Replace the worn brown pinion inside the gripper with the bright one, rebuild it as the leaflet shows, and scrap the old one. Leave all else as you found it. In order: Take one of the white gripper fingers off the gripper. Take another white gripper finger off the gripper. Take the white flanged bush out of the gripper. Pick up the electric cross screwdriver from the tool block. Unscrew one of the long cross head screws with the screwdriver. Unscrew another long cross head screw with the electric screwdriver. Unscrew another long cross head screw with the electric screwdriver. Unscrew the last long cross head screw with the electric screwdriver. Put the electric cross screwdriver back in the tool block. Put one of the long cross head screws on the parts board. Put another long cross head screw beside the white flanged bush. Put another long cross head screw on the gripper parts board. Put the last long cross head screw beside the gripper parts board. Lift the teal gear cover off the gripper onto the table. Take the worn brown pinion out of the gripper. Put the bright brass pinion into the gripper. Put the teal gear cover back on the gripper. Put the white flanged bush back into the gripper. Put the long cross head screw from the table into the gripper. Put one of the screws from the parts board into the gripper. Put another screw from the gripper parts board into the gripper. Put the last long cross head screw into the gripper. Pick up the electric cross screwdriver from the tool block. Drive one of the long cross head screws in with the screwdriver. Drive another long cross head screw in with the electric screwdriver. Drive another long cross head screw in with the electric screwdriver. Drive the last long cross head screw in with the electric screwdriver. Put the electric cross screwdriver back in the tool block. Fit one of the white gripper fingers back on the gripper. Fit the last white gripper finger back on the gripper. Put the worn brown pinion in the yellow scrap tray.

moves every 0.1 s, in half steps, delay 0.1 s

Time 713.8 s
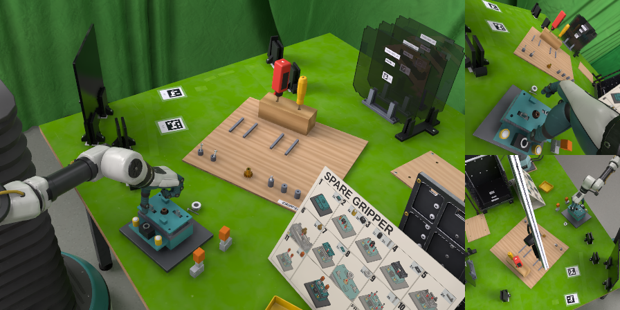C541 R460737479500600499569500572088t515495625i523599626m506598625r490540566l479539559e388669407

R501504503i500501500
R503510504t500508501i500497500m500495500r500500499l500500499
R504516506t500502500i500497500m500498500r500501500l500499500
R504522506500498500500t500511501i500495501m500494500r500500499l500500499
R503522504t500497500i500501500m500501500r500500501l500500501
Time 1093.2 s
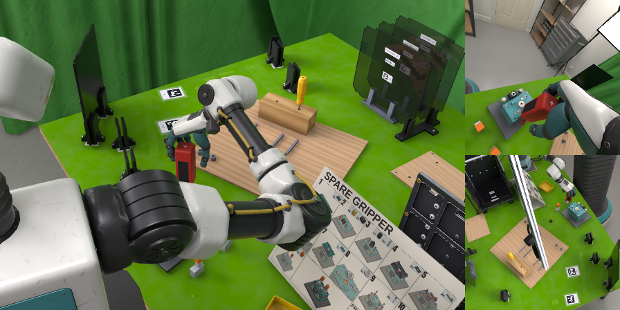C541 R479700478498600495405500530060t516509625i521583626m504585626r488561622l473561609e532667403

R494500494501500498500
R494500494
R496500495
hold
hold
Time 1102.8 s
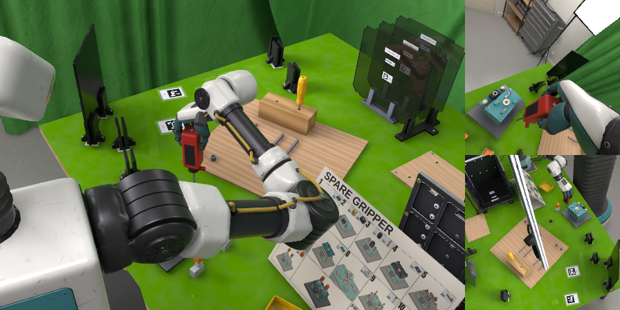C541 R482695486499600502418498557036t505527624i521575626m505580627r487569622l472569609e533666402

R513496544500532500500
R513496542500532500500
R512496545500532500500
R512496545500532500500
R513498542500532500500t508542481i500477493
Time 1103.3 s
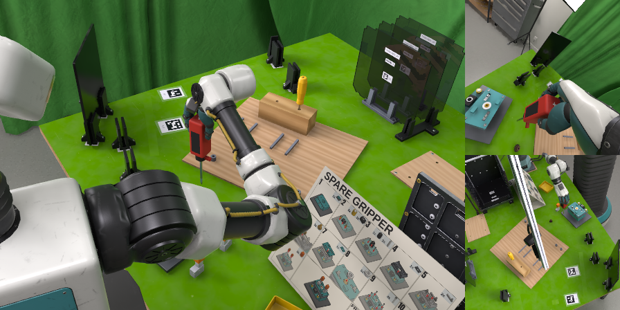C541 R485695498499600500437499578035t505528624i521575626m505580627r487569622l472569609e523673407

R514498538502532499500
R517498535502532499500
R519498534502532499500
R519498534501532498500
R516498533501532498500
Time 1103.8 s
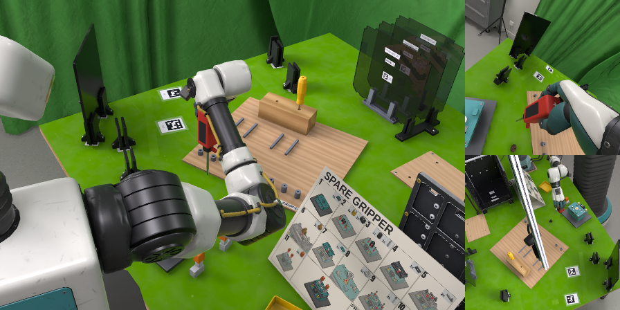C541 R490696509498600501462499593035t502528623i523574625m506581627r487570622l472569609e513676412

R516498533501532498500
R516498533502532499500
R517498535502532499500
R519498536502532499500t512541482i498479494r501497499
R519498536499532498500
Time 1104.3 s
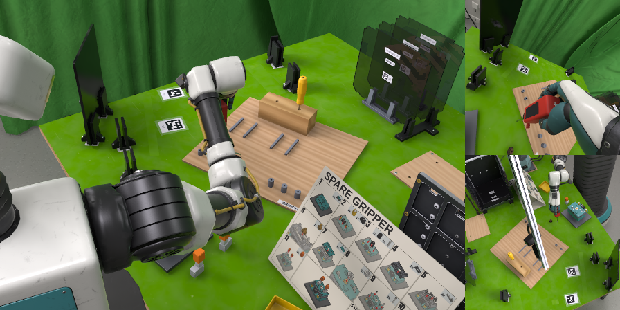C541 R494698518499600501490499599034t502528623i523574625m506581627r487570622l472569609e503677418

R519498536499532498500
R520498538501534498500
R519498536502534499500
R519500534502532499500
R515500527502526499500t513542482
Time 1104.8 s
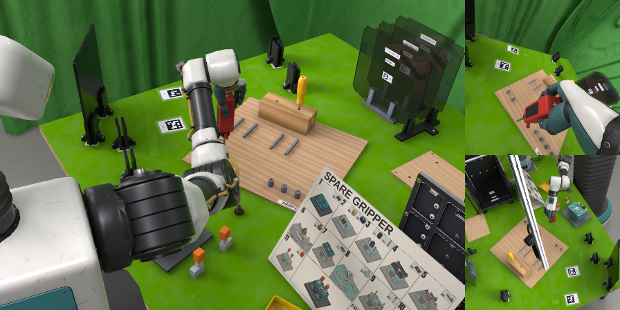C541 R499699528500600501519499598035t502528623i523574625m506581627r487569622l472569609e492672426

R510498520501520498500
R505494511501512498500
R501492502
hold
hold
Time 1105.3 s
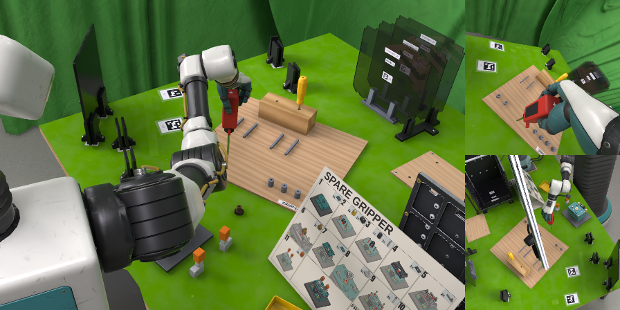C541 R502700534501600501534499594035t504528624i523574625m506580627r487569622l472569609e487667431

hold
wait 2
R498492494
hold
R500492494
hold
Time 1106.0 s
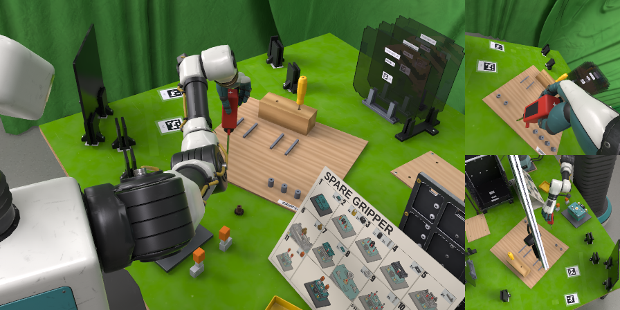C541 R502700533501600501534499594035t504528624i523574625m506580627r487569622l472569609e487667431

hold
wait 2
B502501499
B506503497
B510505495
B513506494
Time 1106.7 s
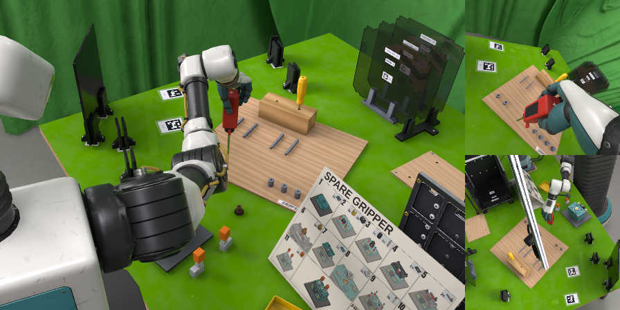C541 R502700533501600501534499594035t504528624i523574625m506580627r487569622l472569609e487667431

B517507492
B521509490
B524511489
B527512487
B530514485
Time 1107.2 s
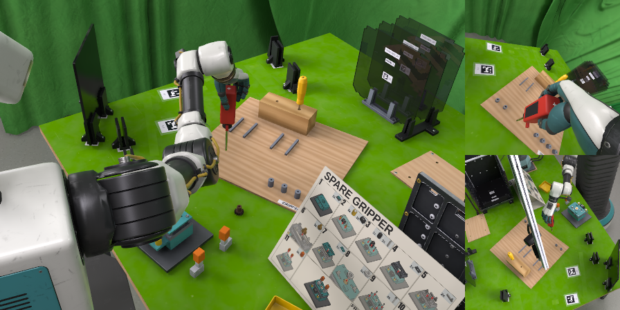C541 R501700539501600501537499593035t504528624i523574625m506580627r487569622l472569609e482667437

B533515484
B536516483
B538517482
B541518481
B542519480
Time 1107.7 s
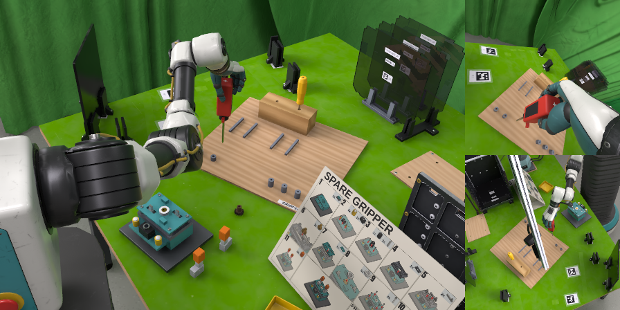C541 R498700549501600501543499590035t504528624i523574625m506580627r487569622l472569609e473667448

B545520479
B546520479
B548521477
B548521477
B549521477
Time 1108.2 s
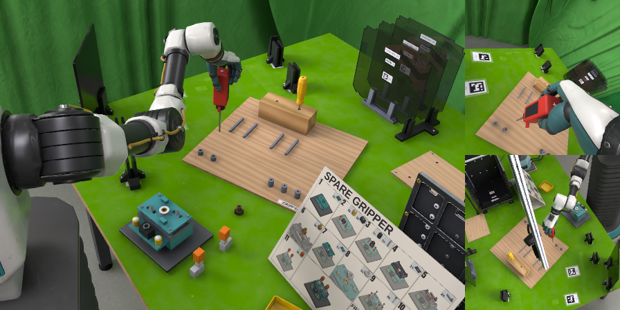C541 R496700562501600501550499587035t504528624i523574625m506580627r487569622l472569609e462667464

B550521477
Rt513542481i497478494 B550522476
R496494498 B549522476
B550522476
B548521477
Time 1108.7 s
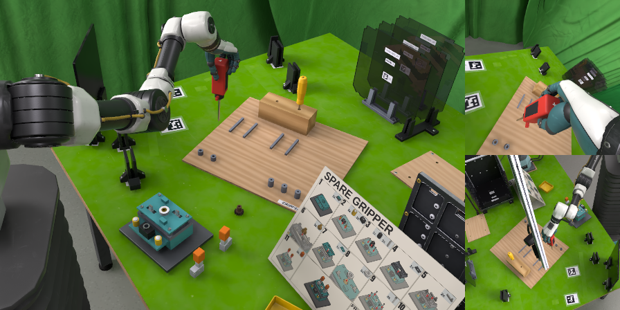C541 R494700576501600501558499582035t506527624i522575625m505580627r487568622l472569609e453667481

B548521478
B546520478
Rt509543481i499476494 B545519479
B543519480
B541519480
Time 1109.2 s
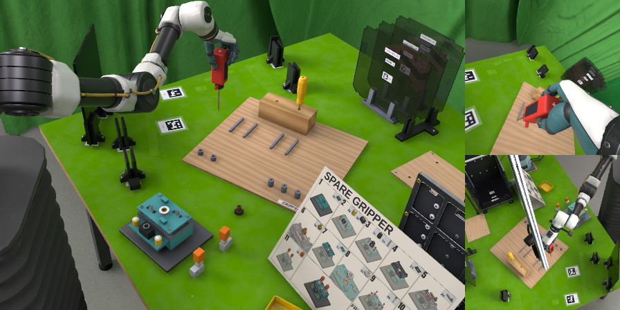C541 R494700591501600501564499577036t506527624i522575625m505580627r487568622l472569609e445667499

B539518481
B536516483
B534515484
B531514485
B529512486
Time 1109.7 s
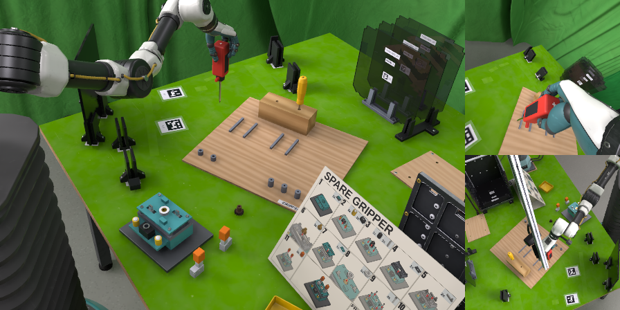C541 R495700602501600501569499572035t505527624i523575626m505580627r487568622l472569609e439668514

B525511488
B522510490
Rt509542481 B518508492
B514507493
B510505495
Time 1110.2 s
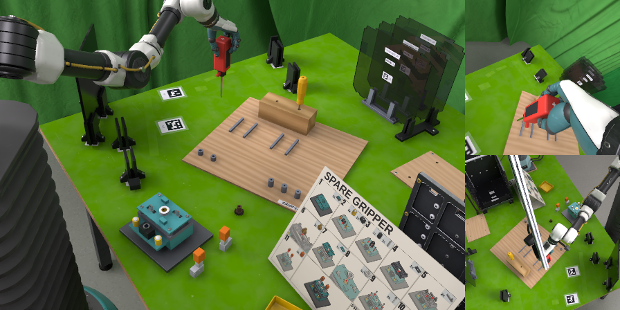C541 R496700609501600501572499569035t505527624i523575626m505580627r487568622l472569609e437668524

B507503496
B504501498
hold
hold
hold
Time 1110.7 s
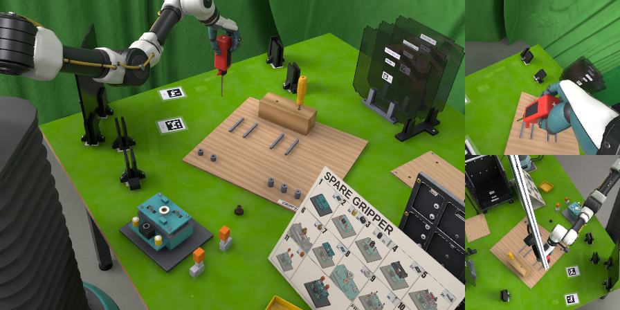C541 R497700611501600501573499568035t505527624i523575626m505580627r487568622l472569609e436668526

hold
hold
hold
hold
hold
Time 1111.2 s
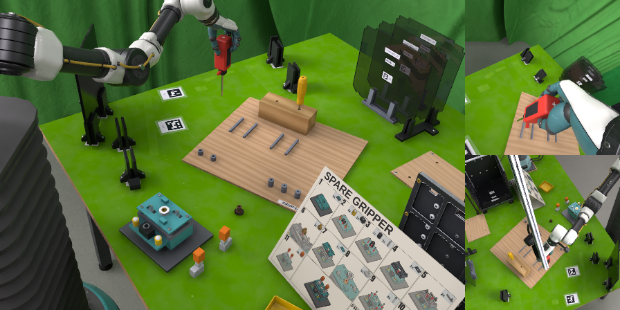C541 R496700611501600501573499568035t505527624i523575626m505580627r487568622l472569609e436667526

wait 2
R497492497e503500503
Re503504503
Re504508504
Rt509542481e504508504
Re504510504
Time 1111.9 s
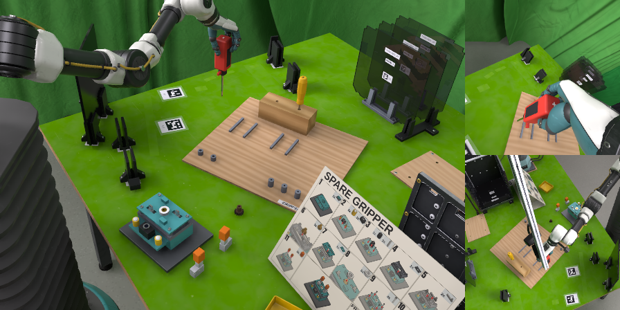C541 R496700611501600501573499568035t505527624i523575626m505580627r487568622l472569609e436669526

R497490497e506512506
Re506514506
Re506514506
Re506516509
R497490497e506518509
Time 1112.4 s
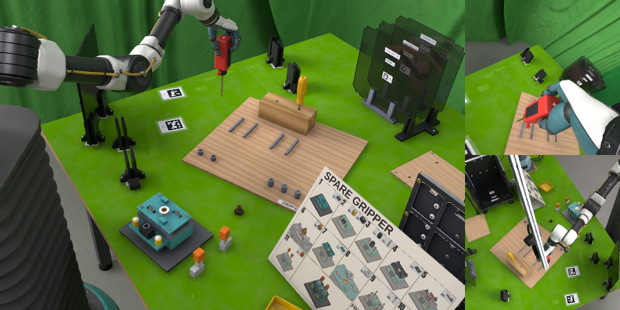C541 R496700611501600501573499568035t503528624i523574626m505580627r487569622l472569609e437673527

Re507522510
Re508522511
Re507524513
Re507524513
Re507524513
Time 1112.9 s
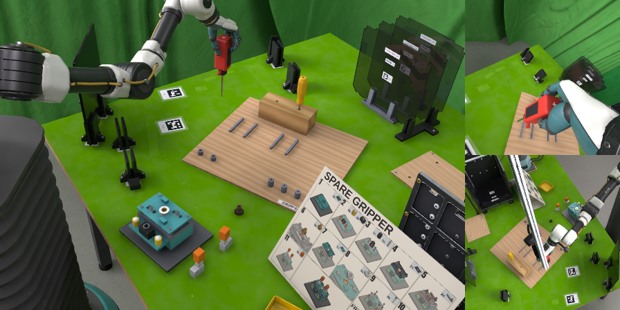C541 R496700611501600501573499568035t503528623i523574626m505580627r487569622l472569609e438680529

Re507524516
Re507524516
Re507524516
R497490497e507522516
Re507522516
